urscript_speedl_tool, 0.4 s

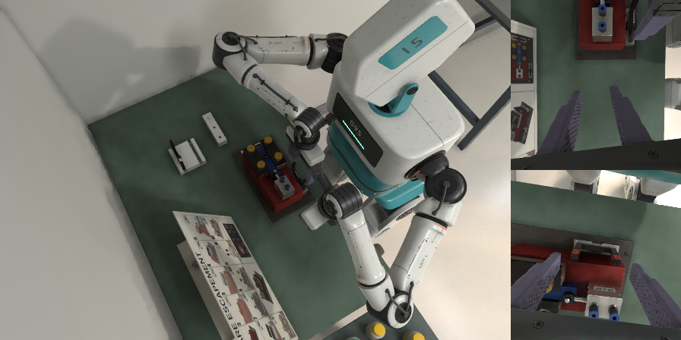R 124 1166 555, 0 100 -1, 49 0 -87, 97. L 135 1085 376, -17 96 22, 80 0 61, 40. Base. Camera 2118, -1 91 42, 100 1 0

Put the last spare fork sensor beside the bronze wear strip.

speedl(in_tool([-0.086, -0.078, -0.110, 0.01, 0.00, 0.00]), a=5) # right
rq_move(68) # right
speedl(in_tool([0.000, 0.000, 0.000, 0.00, 0.00, 0.00]), a=5) # left
rq_move(176) # left
set_base([0.000, 0.000, 0.000])
